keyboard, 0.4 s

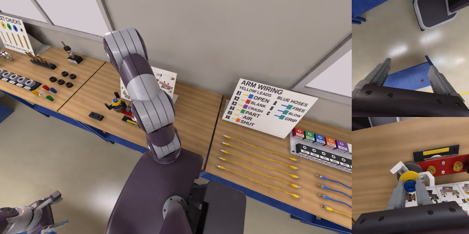R -184 660 417, 0 100 0, -94 0 34, 26. L -496 680 -86, 0 100 0, 60 0 -80, 89. Base. Head -69 61. Camera 826, 0 87 49, 100 0 0

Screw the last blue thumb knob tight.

R> d1 e50 x26
